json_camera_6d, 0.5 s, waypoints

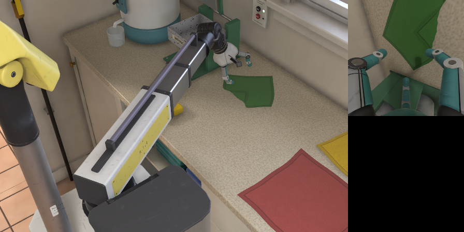R 239 -182 1853, 47 44 76, -88 33 34, 92, tips 0 -54 147, 47 27 147, -47 27 147. Camera 2114, -6 -74 -67
{"arm": {"position": [0.239, -0.182, 1.853], "rotation": [0.103, 0.832, -0.545, -0.877, 0.334, 0.344], "gripper": 0.092, "thumb": [0.000, -0.054, 0.147], "index": [0.047, 0.027, 0.147], "middle": [-0.047, 0.027, 0.147]}}

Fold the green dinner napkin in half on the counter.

{"arm": {"position": [0.293, -0.158, 1.863], "rotation": [-0.261, 0.750, -0.608, -0.936, -0.042, 0.350], "gripper": 0.092, "thumb": [0.000, -0.055, 0.146], "index": [0.047, 0.027, 0.147], "middle": [-0.047, 0.027, 0.146]}}
